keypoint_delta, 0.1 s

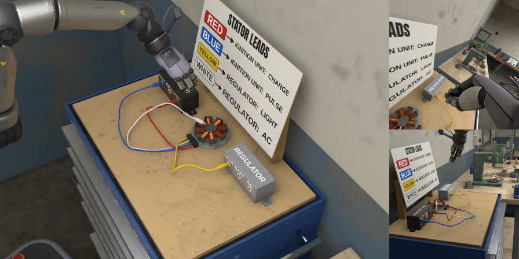R -10 814 962, 31 93 19, 51 0 -86, 0, tips 13 38 104, 20 42 105, 4 41 105, -8 34 54. Base. Camera 1067, 0 71 70, 100 0 0

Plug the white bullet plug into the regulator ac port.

R500501500500500501501500501t500501500i499499500m501500500r500500499 B500500500
